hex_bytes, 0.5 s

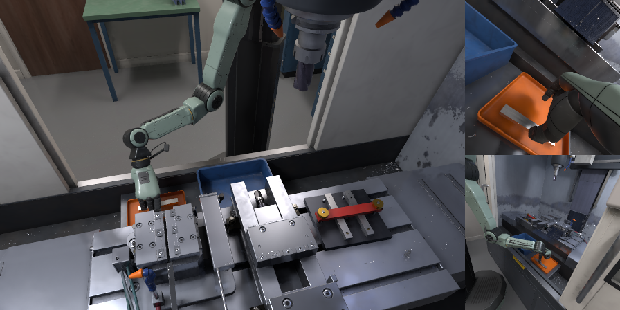R -266 943 629, 2 100 -7, 28 -7 -96, 47, tips 20 11 149, 20 101 150, 8 52 90, -13 49 79. Base. Camera 1730, 1 73 69, 100 -2 0

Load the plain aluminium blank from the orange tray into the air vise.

8038F88D0800800800972800800800800800800800800800800800800800800800
